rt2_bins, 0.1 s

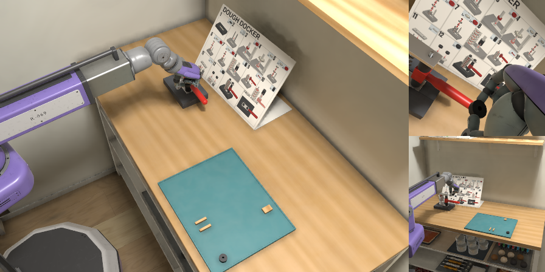R 729 -166 163, -4 1 -100, 94 -33 -4, 4, tips 18 29 104, 18 64 105, 7 33 73, -8 30 66, -17 31 58. Base. Camera 29 -940 1172, 45 44 -78, 70 -71 0

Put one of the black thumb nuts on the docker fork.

0 133 136 129 128 129 131 255 128 128 128 128 128 128 128 128 128 128 128 128 128 128 128 128 128 128
